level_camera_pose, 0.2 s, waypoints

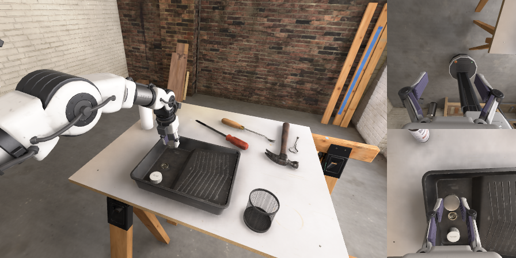R -75 463 597, 8 97 23, 94 0 -34, 36. L -668 240 575, 0 100 0, 94 0 -34, 96. Camera 545, 2 55 83, 100 -3 0
R481616399508597523594500466036 L333560394500600500594500466096

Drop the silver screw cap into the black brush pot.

R482612398508597523594500466027
